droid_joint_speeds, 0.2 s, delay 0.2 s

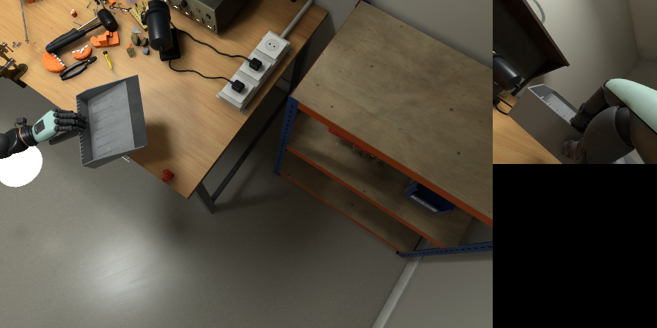R joints -37 -1 82 57 4 1, 508 68 119, 72 -33 -61, 61 -12 79, 0, tips 15 35 124, 21 51 125, 5 49 123, -11 47 122, -30 55 109. Torso joints 401. Base. Camera 609 -631 1147, 18 22 -96, 75 -67 -2

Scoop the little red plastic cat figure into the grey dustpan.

[-0.01, 0.00, 0.00, 0.01, 0.00, 0.00, 1.00, 0.000, 0.000, 0.000, 0.000, 0.000, 0.000, 0.000, 0.000, 0.000, 0.000, 0.000, 0.000, 0.000, 0.000, 0.000, 0.000, -0.034, -0.217, 0.35]
